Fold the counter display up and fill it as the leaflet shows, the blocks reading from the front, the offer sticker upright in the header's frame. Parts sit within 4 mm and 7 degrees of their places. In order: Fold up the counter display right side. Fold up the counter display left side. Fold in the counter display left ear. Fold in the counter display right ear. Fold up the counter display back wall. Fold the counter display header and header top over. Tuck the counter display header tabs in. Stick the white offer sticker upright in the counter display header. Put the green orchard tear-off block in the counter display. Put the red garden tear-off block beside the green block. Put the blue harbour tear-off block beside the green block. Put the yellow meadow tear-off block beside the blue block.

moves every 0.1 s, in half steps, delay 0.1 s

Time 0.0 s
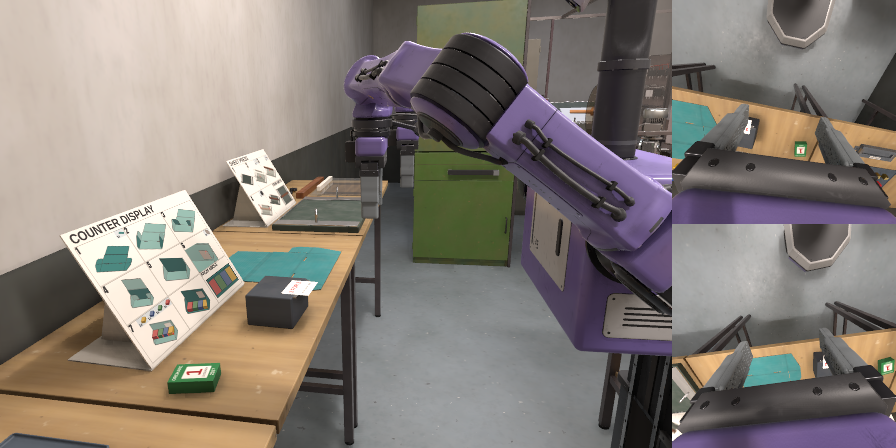C516 R537549516501600500482500402094e607522552 L509548449501600502483502401094e526498366

hold
B500500497
B500500491
B500500480
R502500501 B500500469
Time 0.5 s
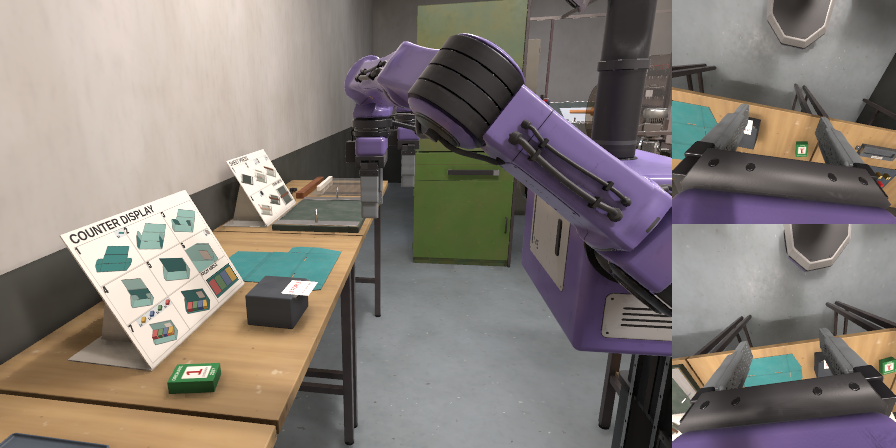C516 R538549517501600500480500402094e608522552 L509548451501600502482502402094e526498367

B500500459
R503500502 L502500504 B500500451
R503500502 B500500443
B500500435
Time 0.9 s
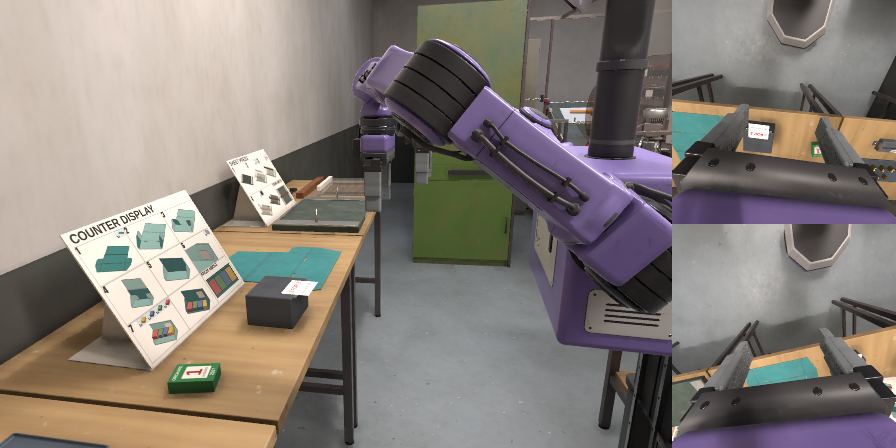C516 R551549525501600500469500405094e622522552 L514548463501600501470502404094e521498377

B500500428
B500500423
B500500419
L502498501 B500500416
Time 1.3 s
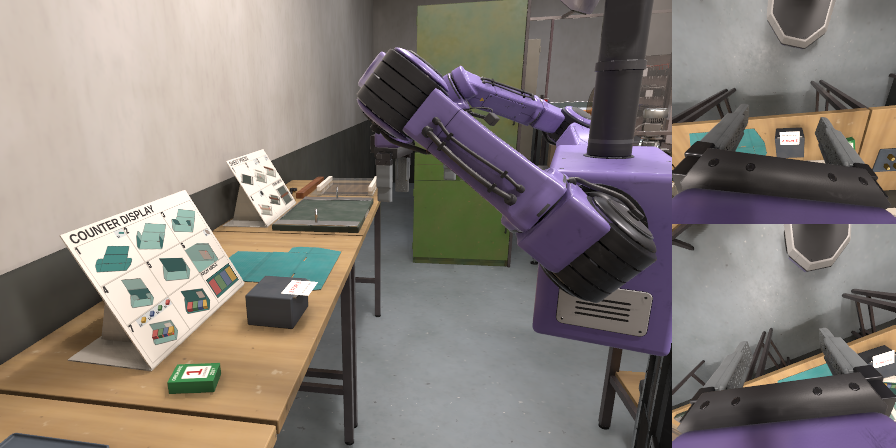C516 R574549536501600500450500413094e648522547 L525548482502600501452502412094e514498395

B500500413
B500500413
L501500498 B500500413
L501500498 B500500415
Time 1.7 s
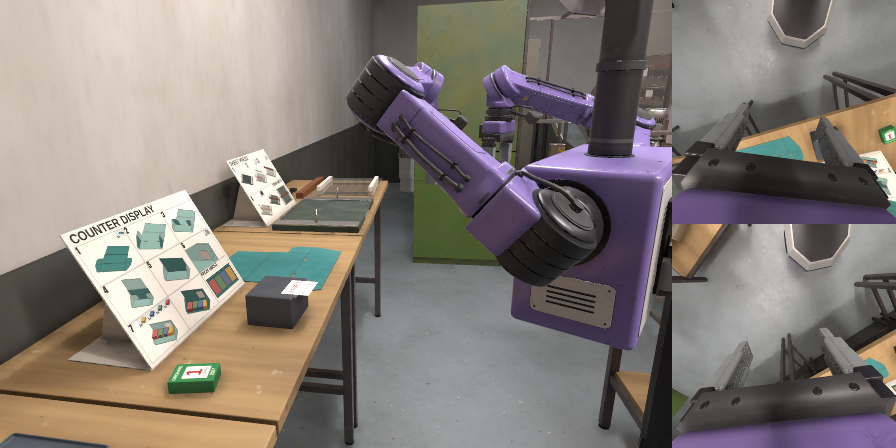C516 R603549541501600499431500428094e678522534 L543548501502600501432502427094e512498419

B500500418
B500500423
B500500429
B500500436
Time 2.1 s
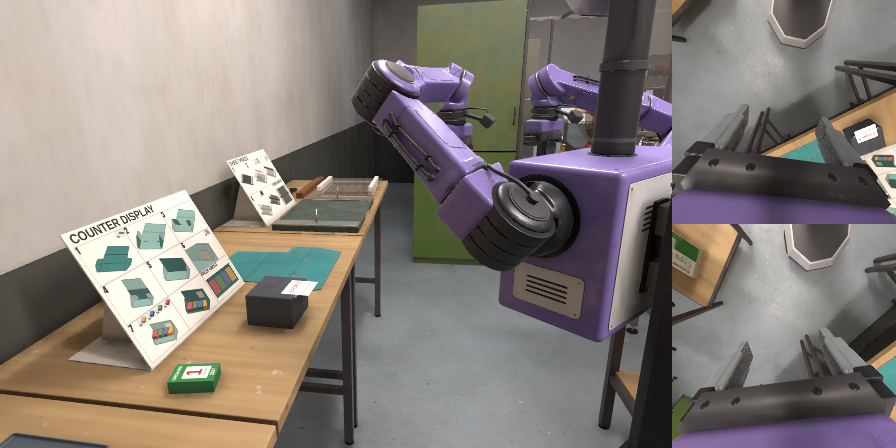C516 R628549540500600499418500443094e703522516 L561548513502600500419502442094e514498442

B500500443
B500500451
L497500498 B500500460
B500500470
